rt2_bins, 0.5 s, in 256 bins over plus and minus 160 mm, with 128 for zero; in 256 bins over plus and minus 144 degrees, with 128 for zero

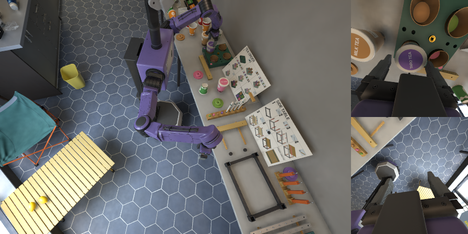R 412 -573 431, 0 0 -100, 0 -100 0, 94. L 431 537 150, 0 0 -100, 50 -87 0, 94. Base. Camera 306 -788 1264, -7 40 -91, 99 17 0

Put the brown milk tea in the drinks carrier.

0 128 128 128 128 128 128 0 82 190 129 128 128 128 0 128 128 128
